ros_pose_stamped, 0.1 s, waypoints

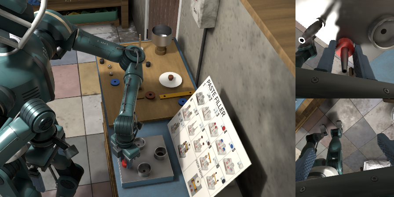R 310 -279 389, 0 0 -100, 0 -100 0, 110. L 407 17 68, 1 2 -100, 85 -53 0, 31. Base. Camera 695 -754 1227, -19 68 -71, 95 30 3
right_pose: {position: {x: 0.3100, y: -0.2794, z: 0.3889}, orientation: {x: -1.000, y: 0.000, z: 0.000, w: 0.000}}
right_gripper: {position: 0.1100}
left_pose: {position: {x: 0.4073, y: 0.0170, z: 0.0677}, orientation: {x: -0.874, y: -0.486, z: -0.006, w: 0.006}}
left_gripper: {position: 0.0306}
base: {forward: 0.0000, left: 0.0000, turn_left: 0.000}

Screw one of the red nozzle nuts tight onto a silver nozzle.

right_pose: {position: {x: 0.3094, y: -0.2790, z: 0.3884}, orientation: {x: -1.000, y: 0.000, z: 0.000, w: 0.000}}
left_pose: {position: {x: 0.4064, y: 0.0173, z: 0.0647}, orientation: {x: -0.979, y: -0.204, z: -0.004, w: 0.007}}
left_gripper: {position: 0.0000}
base: {forward: 0.0006, left: 0.0004, turn_left: 0.000}
